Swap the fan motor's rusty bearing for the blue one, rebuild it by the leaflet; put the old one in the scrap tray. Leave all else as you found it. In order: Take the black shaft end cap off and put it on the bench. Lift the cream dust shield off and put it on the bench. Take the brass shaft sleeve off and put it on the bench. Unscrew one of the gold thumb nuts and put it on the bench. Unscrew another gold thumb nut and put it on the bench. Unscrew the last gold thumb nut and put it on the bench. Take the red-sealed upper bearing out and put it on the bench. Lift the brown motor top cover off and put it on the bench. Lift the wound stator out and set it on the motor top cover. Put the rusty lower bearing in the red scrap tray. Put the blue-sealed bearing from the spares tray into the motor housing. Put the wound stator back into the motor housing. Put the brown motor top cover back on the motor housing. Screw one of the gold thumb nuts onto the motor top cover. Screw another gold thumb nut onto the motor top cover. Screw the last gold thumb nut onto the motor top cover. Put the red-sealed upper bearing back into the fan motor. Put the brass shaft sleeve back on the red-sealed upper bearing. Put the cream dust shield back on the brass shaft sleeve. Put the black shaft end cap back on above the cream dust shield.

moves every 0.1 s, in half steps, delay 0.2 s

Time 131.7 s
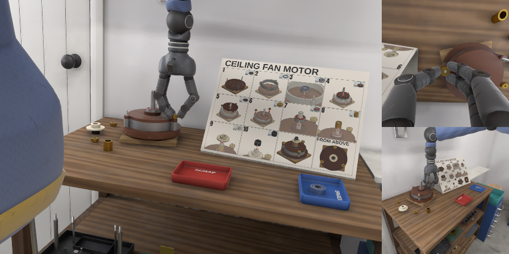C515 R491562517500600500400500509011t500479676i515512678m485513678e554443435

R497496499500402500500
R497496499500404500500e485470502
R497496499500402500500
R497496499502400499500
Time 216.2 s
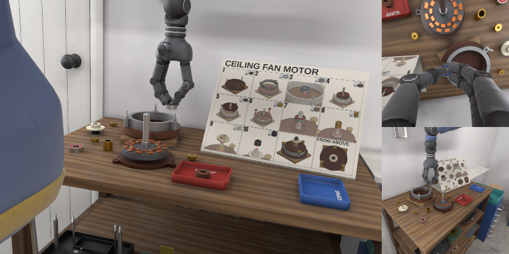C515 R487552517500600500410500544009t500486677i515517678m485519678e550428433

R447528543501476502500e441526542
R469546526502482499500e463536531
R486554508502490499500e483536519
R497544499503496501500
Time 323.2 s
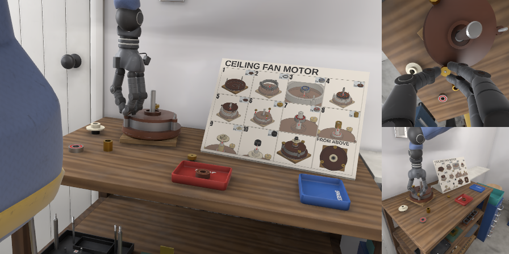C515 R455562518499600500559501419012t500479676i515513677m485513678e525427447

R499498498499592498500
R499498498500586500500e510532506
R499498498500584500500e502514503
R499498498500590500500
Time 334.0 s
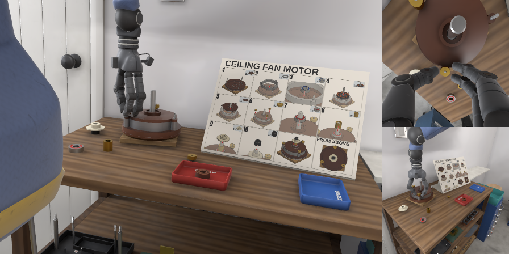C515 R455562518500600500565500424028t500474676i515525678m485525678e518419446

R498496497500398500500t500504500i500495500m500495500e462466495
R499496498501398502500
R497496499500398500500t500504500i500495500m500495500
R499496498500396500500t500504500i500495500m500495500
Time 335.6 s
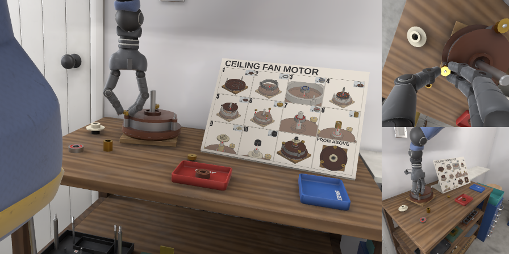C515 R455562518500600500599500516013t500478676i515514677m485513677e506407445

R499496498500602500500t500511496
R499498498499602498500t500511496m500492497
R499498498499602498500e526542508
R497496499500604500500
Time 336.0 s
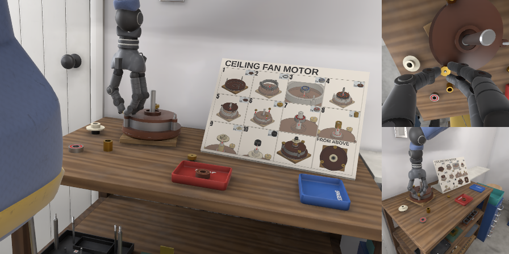C515 R455562518499600500581501441012t500479676i515514677m485513677e516416446

R497496499500602500500
R499498498500600500500e520540507
R499498498500598500500
R499496498499598498500
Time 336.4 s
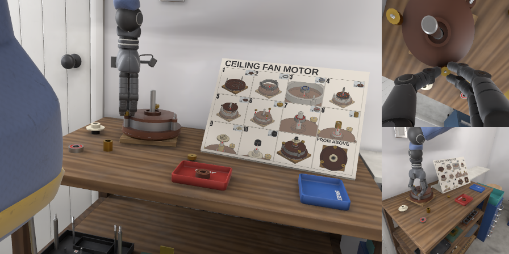C515 R455562518499600500506500400011t500479676i515513677m485513677e524427447

R499496498499598498500
R499498498500598500500e515540505
R498496497500596500500
R498496497500598500500
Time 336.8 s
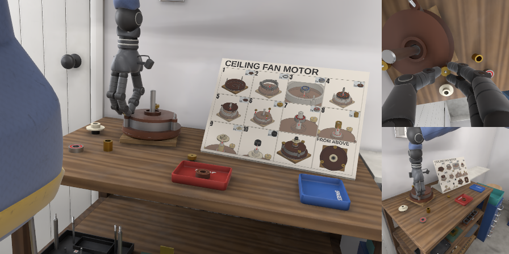C515 R455562518500600501436500423011t500480676i515513677m485513677e529435448

R498498497500598500500e510540506
R498498497500598500500
R498496497500598500500e508536505
R498498497500598500500
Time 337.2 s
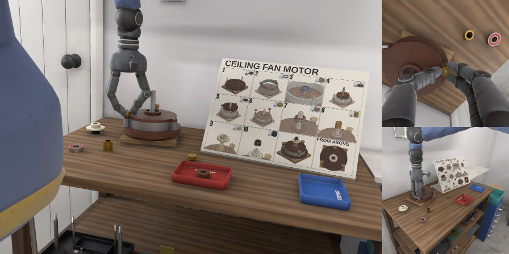C515 R455562518500600501401500487011t500480676i515514677m485513678e532443448

R498496497500596500500e505532504
R498496497498596501500
R496498498500598500500e502530503
R496498498500596500500
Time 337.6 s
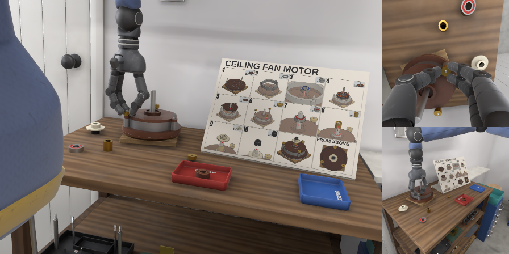C515 R455562517500600501419499559011t500480676i515514677m485514678e535450448

R496496498500594500500
R497496499500594500500t500504499i500496499m500496499e498526504
R497498499500594500500t500499500i500501500m500501500
R496496498500572500500t500499500i500502500m500502500e495504503
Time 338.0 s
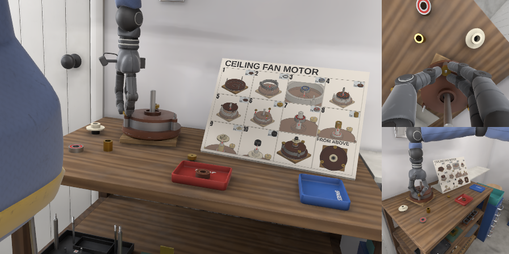C515 R455562517500600500478500598012t500480676i515514677m485514678e535456449

R497496499500502500500t500498500i500503500m500503500e489466502
R497498499500440500500t500497500i500504500m500504500e485456502
R496498498500412500500t500494500i500508500m500508500
R499496498500404500500
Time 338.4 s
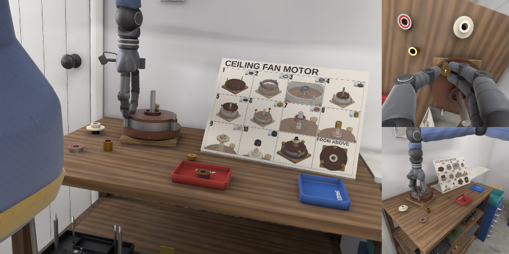C515 R455562517500600500487500599018t500477676i515517678m485517678e534451449

R499496498500404500500t500499500m500505500e491478501
R497498499500402500500m500503500
R497498499500402500500e488472500
R497498499500402500500
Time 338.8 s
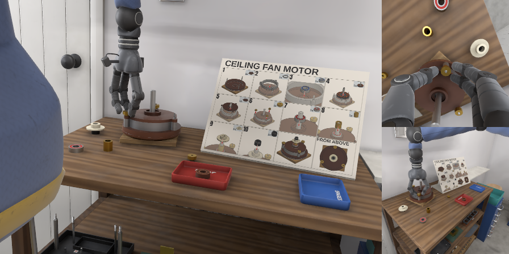C515 R455562517500600500423500564028t500474676i515524678m485524678e532445448

R496496498500402500500e486468499
R496498498500408500500
R499496498502412499500
R499498498500416500500
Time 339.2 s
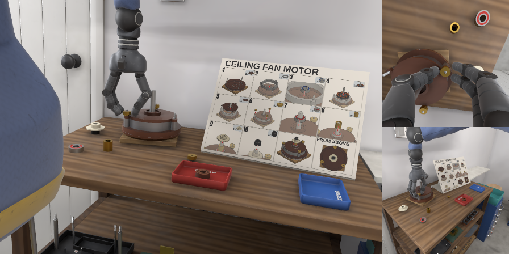C515 R455562518500600500400500504028t500474676i515524678m485524678e530439448

R497496499500412500500
R497496499500406500500
R499496498500402500500
R497496499500402500500
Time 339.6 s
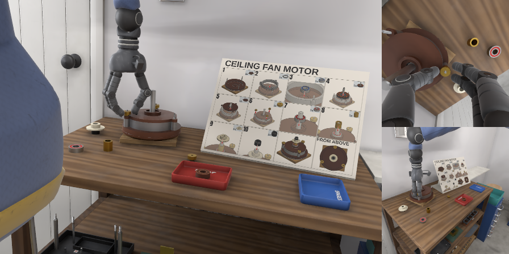C515 R455562518500600500425500434028t500474676i515524678m485525678e527432448

R498498497500402500500
R499496498502400499500e475464496
R497496499501398502500
R496496498500398500500e470464497
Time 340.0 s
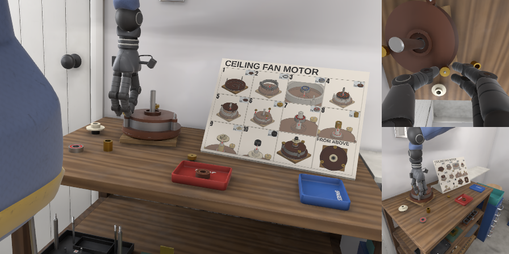C515 R455562518500600500492500400028t500474676i515524678m485525678e522424447

R499498498500398500500
R497496499500398500500
R497496499500400500500e466466497
R496498498500400500500
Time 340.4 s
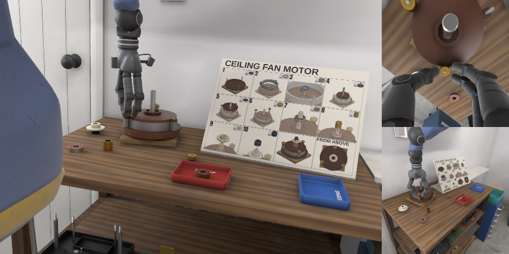C515 R455562518500600500558500419028t500474676i515524678m485525678e517418446

R497496499501398502500
R499498498501398502500t500504500i500496500m500495500e457468495
R499496498500398500500
R496496498500398500500t500504500i500496500
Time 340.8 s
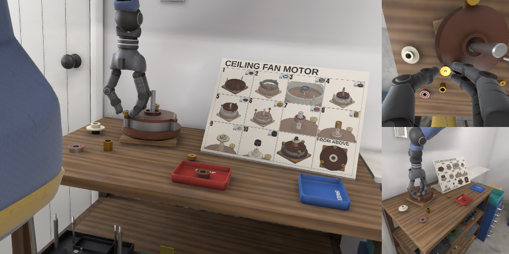C515 R455562518500600500598500483027t500474676i515524678m485524678e509409445

R499496498500398500500t500499500i500496500m500495500
R499498498500410500500i500496500m500495500
R499498498500450500500t500498500i500496500
Ri500496500m500495500
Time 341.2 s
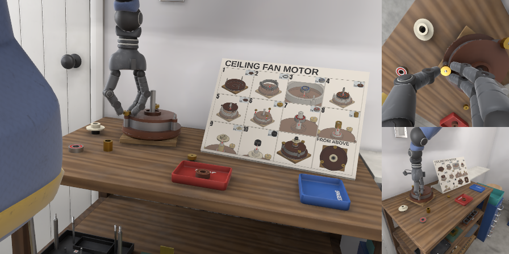C515 R455562517500600499583500556019t500477676i515519678m485518678e498401443

Ri500501500m500495500
Ri500501500m500495500
Ri500499500m500499500
Rt500503499i500497499m500498499
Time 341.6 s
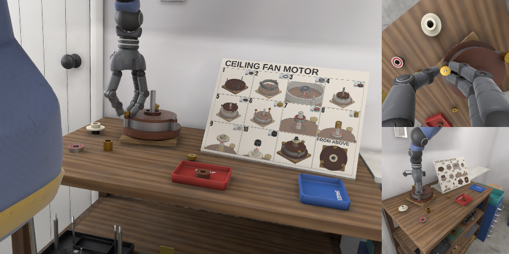C515 R455562517500600499574500567017t500476676i515518678m485513678e495400443

Rt500507498i500493498m500495497
Rt500511496i500491497m500491496
Rt500510496i500491497m500491496
R497496499500512500500t500510497i500491497m500491497
R497496499500554500500
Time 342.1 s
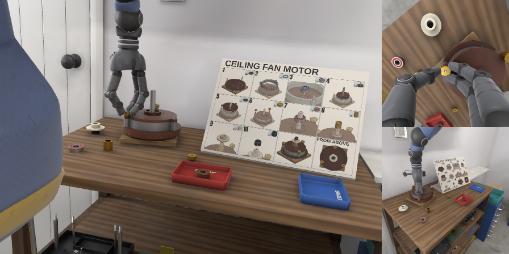C515 R455562517500600499574500567012t500479675i515515677m485512678e495400443

R497496499502592499500
R497498499502604499500m500491496e565550512
R497498499500602500500
R497498499500602500500
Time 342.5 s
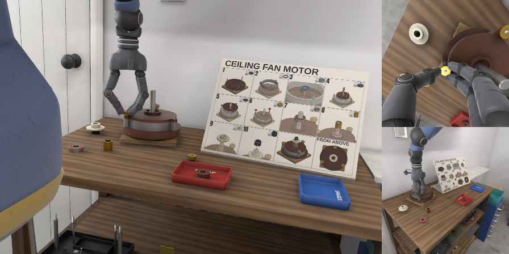C515 R455562517500600500597500525011t500479676i515514677m485512678e501403444

R497498499500602500500e537542508
R497496499500602500500
R499498498499604498500
R499498498499602498500
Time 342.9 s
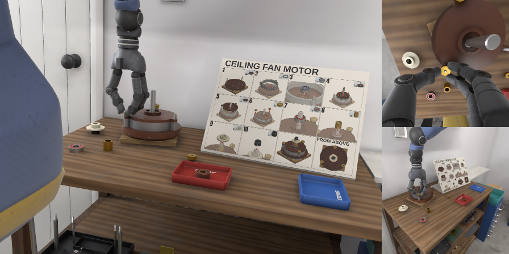C515 R454562518499600500586501449011t500479676i515514677m485512678e513413445

R499498498500602500500e527542507
R499498498500602500500
R499496498499600498500
R499498498499598498500
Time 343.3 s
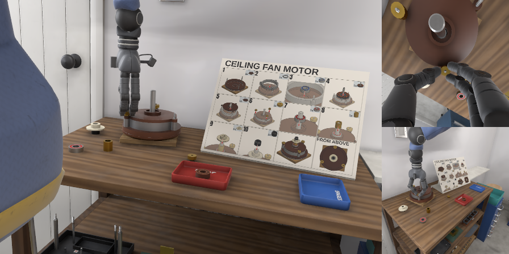C515 R455562518499600500525501403011t500479676i515514677m485512678e521421446

R499498498500598500500e520542507
R501498497500598500500
R499498498500596500500
R498498497500598500500e510536506
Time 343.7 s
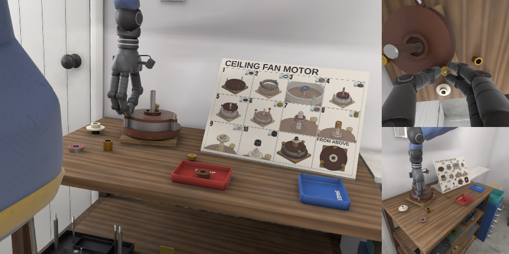C515 R455562518499600501451500413011t500479676i515513677m485512678e526430447

R498498497499598498500
R500498496497598499500
R498498497498598501500
R498500497500596500500e511536503
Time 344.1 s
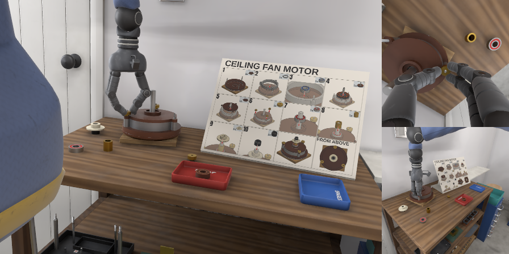C515 R455562518500600501405500470011t500479676i515513677m485512678e530438448

R498498497500598500500
R498498497500598500500
R498498497500598500500e505532504
R498498497499596498500
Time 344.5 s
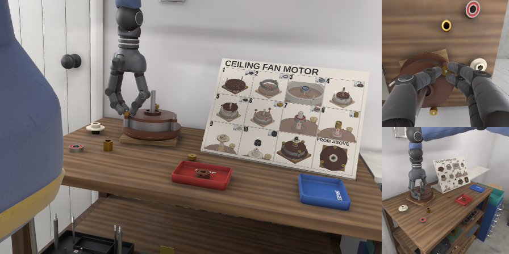C515 R455562518500600501414499551010t500480676i515513677m485513678e534448448

R496498498499596498500
R496500498500596500500e504532502
R498498497500596500500
R498498497500592500500t500509496i500494498m500490496
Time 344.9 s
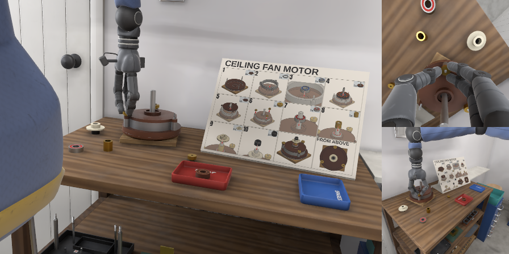C515 R455562518500600500471500596010t500480676i515513677m485513678e535454449

R496500498500562500500t500510496m500488496
Rt500506498m500492498
R499504498500504500500t500500501i500498500m500496499
hold
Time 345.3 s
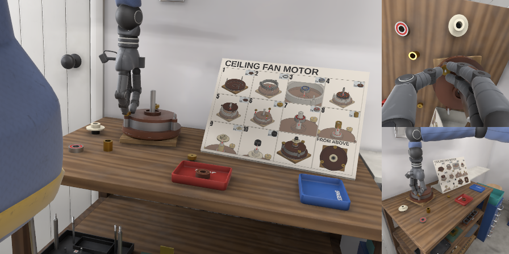C515 R455561518500600500517500599005t500484674i515511676m485510677e536457449

R497498499500500500500t500501500m500496499
hold
hold
Rt500503499i500498499m500497499
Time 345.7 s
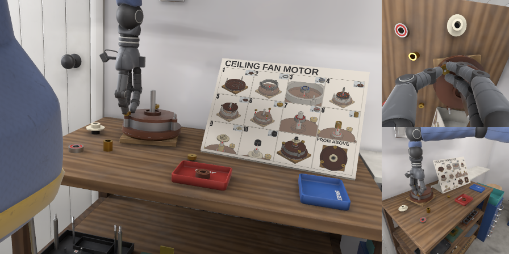C515 R455561518499600500518500598005t500482675i515510677m485509677e536457449

R497498499500500500500t500504499m500496499
Rt500505499i500497499
Ri500497499m500495498
Rt500505499i500496499
Rt500505498i500495498m500494497
R496502498t500503499i500497499m500496498
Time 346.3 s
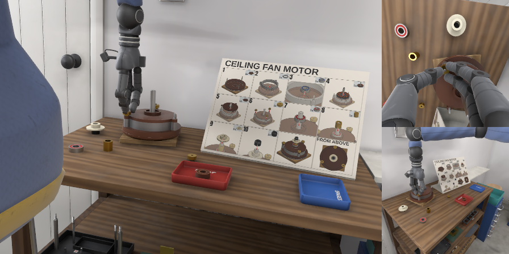C515 R455561518499600500519500598002t500485675i515510677m485508677e536457449

R497508495501496497500t500497501i500503500m500504500e494492501
R497510495t500490502i500511501m500513501e492486502
Rt500487503i500514501m500516501e492486502
R496508498500480500500t500484504i500513501m500513501
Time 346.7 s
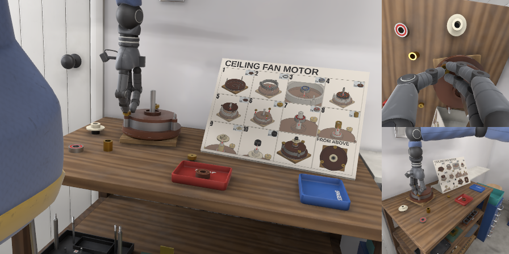C515 R455561518500600500517500598002t500487673i515513677m485511677e535455449

R497508495500442500500t500483506i500507501e497486499
R499508494500414500500t500482506e491476501
R498502497500404500500
R496494498500404500500t500501500
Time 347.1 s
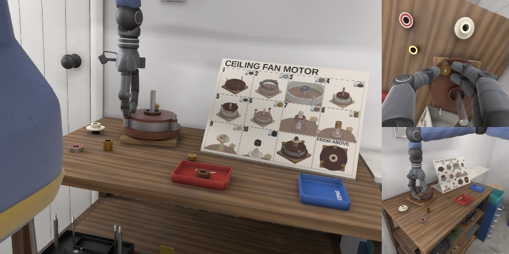C515 R455562517500600500489500599029t500473677i515525678m485524678e534452449

R496494498500406500500t500505499e491476501
R497498499500404500500i500499500
R497498499502402499500t500503499e486468499
R497496499500402500500
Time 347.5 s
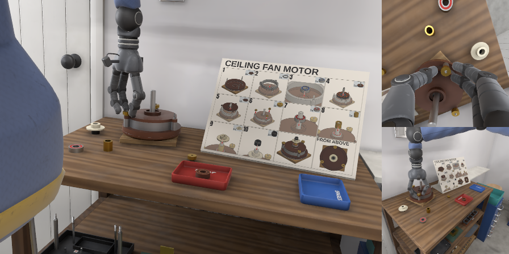C515 R455562517500600500425500566030t500472677i515525678m485524678e533446448

R496496498500402500500t500505500i500495500m500496500e486470499
R497498499500400500500t500505500i500495500
R499498498500402500500t500505500i500494500m500495500e483468499
R497496499500402500500t500501500i500494500m500495500
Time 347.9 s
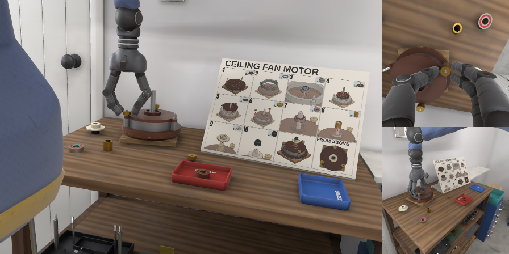C515 R455562517500600500400500497024t500476677i515522678m485523678e529438448

R496496498500402500500i500494500m500495500
R497496499500420500500i500494500m500495500e483474499
R497498499500460500500i500494499m500495500
R497498499500490500500i500498500m500501500
